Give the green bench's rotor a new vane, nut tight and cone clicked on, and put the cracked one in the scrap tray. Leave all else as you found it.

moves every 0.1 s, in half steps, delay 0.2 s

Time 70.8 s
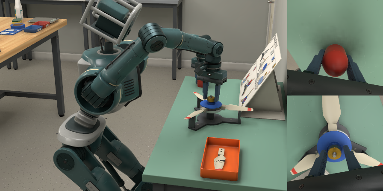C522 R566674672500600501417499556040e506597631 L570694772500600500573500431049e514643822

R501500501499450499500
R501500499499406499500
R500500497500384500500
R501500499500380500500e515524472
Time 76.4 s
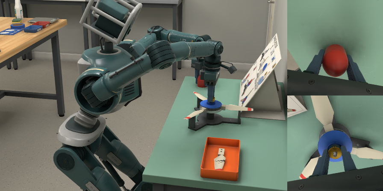C522 R566673672500600499462499408028e513609619 L570694772500600500573500431049e514643822

R501500501500620500500
R501500501500620500500
R500500500500620500500
R500500500500620500500
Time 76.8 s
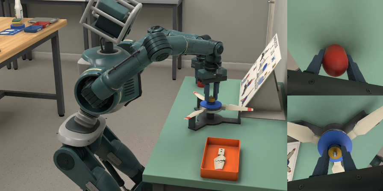C522 R566674672499600500404499472028e510603624 L570694772500600500573500431049e514643822

R499500501500612500500e480472535
R499500501500570500500
R499500501500526500500
hold
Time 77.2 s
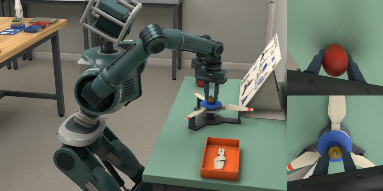C522 R566674672499600500411499546028e507598630 L570694772500600500573500431049e514643822

hold
R499500501500498500514
hold
hold
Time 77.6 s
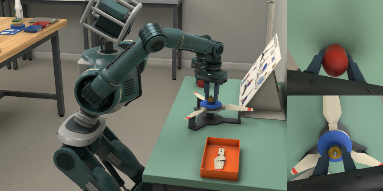C522 R566674672500600500417499556029e506597632 L570694772500600500573500431049e514643822

hold
R500498500500492500500
R500498500500450500500
R501500499500406500500
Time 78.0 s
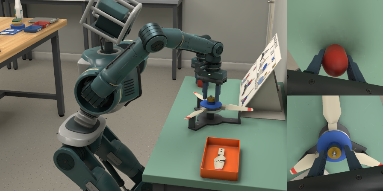C522 R566674672500600500417499555042e506597632 L570694772500600500573500431049e514643822

R501502499500384500500
R501500499500380500500
R500500500500380500500
R499500499500382500500
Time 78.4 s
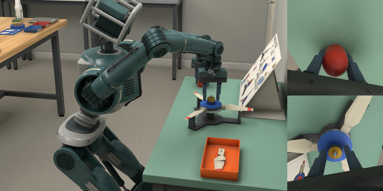C522 R566674672499600500401499490042e509601627 L570694772500600500573500431049e514643822

R499502499500380500500
R500502500500380500500e511524482
R500500500500380500500
R500500500500380500500
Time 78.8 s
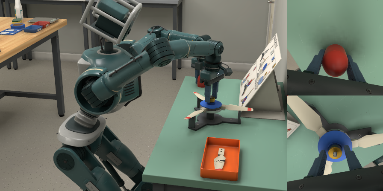C522 R566673672499600500436499423042e512607621 L570694772500600500573500431049e514643822

R501500499500380500500
R500500500500380500500
R500500500500380500500e509522489
R500502500500380500500
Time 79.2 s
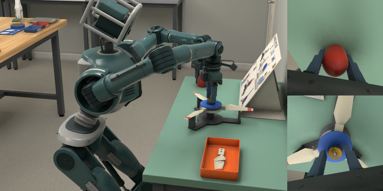C522 R566673672500600499531499405042e515613617 L570694772500600500573500431049e514643822

R500502500500380500500
R501500501500380500500
R501500499500380500500e507518493
R501500499500380500500
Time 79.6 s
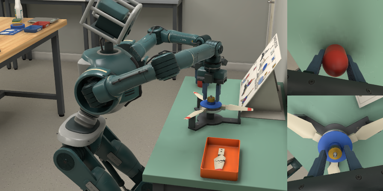C522 R566674672501600499593499464042e517618615 L570694772500600500573500431049e514643822

R500500500500380500500
R500500500500380500500
R500500500499380501500
R500500500499380501500e507514502
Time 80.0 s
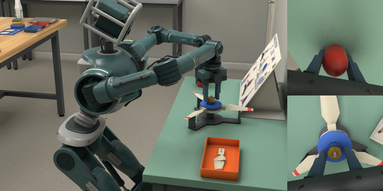C522 R566673672501600500587499550042e519622613 L570694772500600500573500431049e514643822

R500502500500380500500
R499500501500380500500
R500500500500380500500
R501500501500388500500
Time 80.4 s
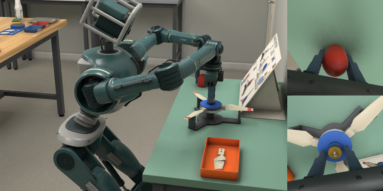C522 R566673672501600501516499599042e520626612 L570694772500600500573500431049e514643822

R500502500500430500500
R500500500500474500500
R500500500500496500500
hold
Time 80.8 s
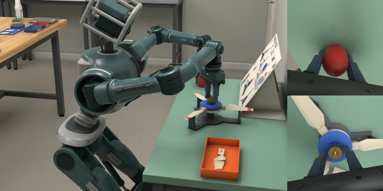C522 R566673672500600501453499588042e521630612 L570694772500600500573500431049e514643822

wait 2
R500500500500500500460
R500500500500500500460
R500500500500500500460
R500500500500500500466
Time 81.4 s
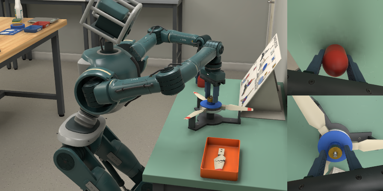C522 R566673672500600501453499588038e521630612 L570694772500600500573500431049e514643822

hold
hold
R500500500500526500500
R500500500500574500500e496484501
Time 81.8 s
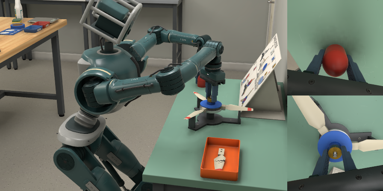C522 R566673672500600501453499588028e521630612 L570694772500600500573500431049e514643822

R500500500500608500500
R500500500500618500500
R500500500500622500500
R500500500500622500500e493478504
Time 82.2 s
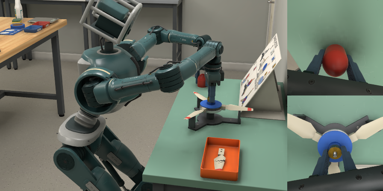C522 R566674672500600501508499600028e521628612 L570694772500600500573500431049e514643822

R500500500500620500500
R501500501500620500500
R501500501500620500500
R501500501500620500500e491474508
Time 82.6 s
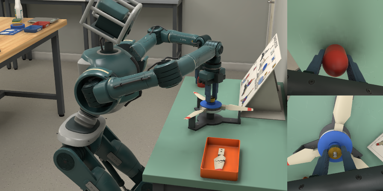C522 R566674672501600500583499556028e519624613 L570694772500600500573500431049e514643822

R501500501500620500500
R501500501500622500500
R501500501500620500500
R501500501500620500500e491476511
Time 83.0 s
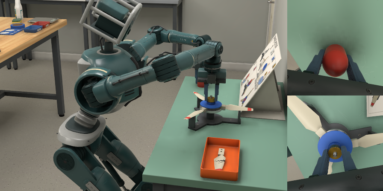C522 R566674672500600499596499471028e518619614 L570694772500600500573500431049e514643822

R501498501500620500500
R501500501500620500500
R501498501500620500500e488472517
R501498501500620500500
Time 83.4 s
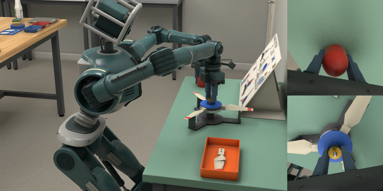C522 R566674672500600499538499407028e516614616 L570694772500600500573500431049e514643822

R501498501500620500500
R501498501500620500500
R501498501500622500500e485470522
R501498501500622500500
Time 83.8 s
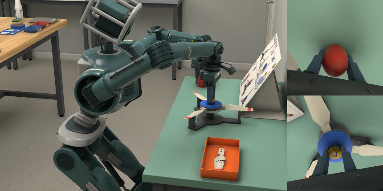C522 R566674672499600500462499408028e513609619 L570694772500600500573500431049e514643822

R501498501500620500500
R500498500500620500500
R500498500500620500500
R500498500500620500500
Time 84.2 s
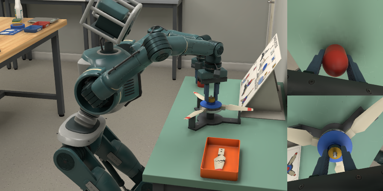C522 R566674672499600501401499483028e510603624 L570694772500600500573500431049e514643822

R499498501500592500500e485476533
R499498501499546501500
hold
hold
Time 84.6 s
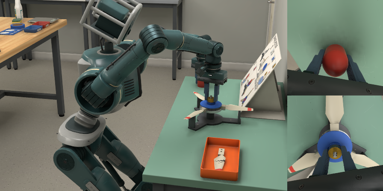C522 R566674672500600501416499554028e507598630 L570694772500600500573500431049e514643822

R499498501500500500514
hold
hold
hold
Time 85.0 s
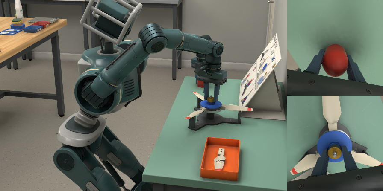C522 R566674672500600501417500556036e506597631 L570694772500600500573500431049e514643822

R500500500500490500500
R500500500500450500500
R500502500500406500500
R501502499500384500500
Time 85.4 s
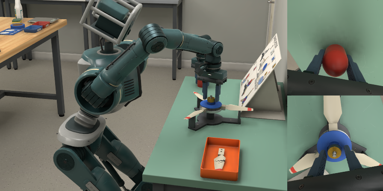C522 R566674672500600500414500550042e507597631 L570694772500600500573500431049e514643822

R500500497500380500500
R500500497500380500500
R500500500500380500500
R500500500499380499500
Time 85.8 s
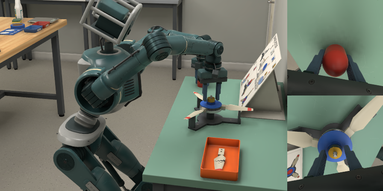C522 R566674672499600500405499468042e510603624 L570694772500600500573500431049e514643822

R500502500499380499500
R500502500500380500500e510522485
R500500500500380500500
R500500500500380500500
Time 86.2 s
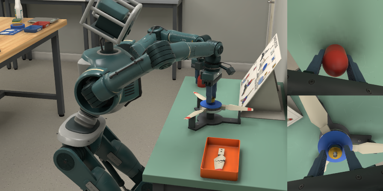C522 R566674672500600499455499411042e513609619 L570694772500600500573500431049e514643822

R501502499500380500500
R501500499500380500500
R500500500500380500500
R500500500500380500500e507518493
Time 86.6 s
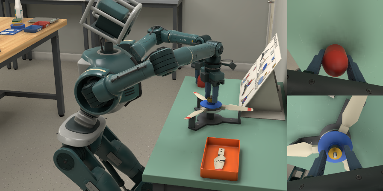C522 R566674672500600499551499414042e516614616 L570694772500600500573500431049e514643822

R501500501500380500500
R500500500500380500500
R500500500500380500500
R500500500500380500500
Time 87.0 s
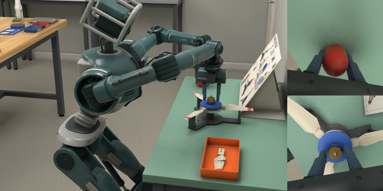C522 R566674672501600500599499485042e518619614 L570694772500600500573500431049e514643822

R501500501500380500500e506516497
R500502500500380500500
R500500500500380500500
R500500500500380500500
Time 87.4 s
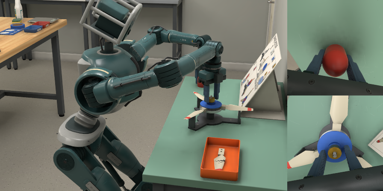C522 R566674672501600500581499559042e519624613 L570694772500600500573500431049e514643822

R500500500500380500500
R500502500500380500500e506512500
R500500500500388500500
R500500500499430499500
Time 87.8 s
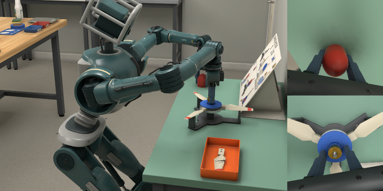C522 R566674672500600501505499600042e521629612 L570694772500600500573500431049e514643822

R500500500499474499500
hold
R500500500
R500500500500500500460
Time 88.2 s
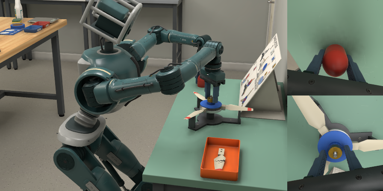C522 R566674672500600501453500588042e521630612 L570694772500600500573500431049e514643822

R500500500500500500460
R500500500500500500460
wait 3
R500500500500500500462
hold
R500500500500508500500
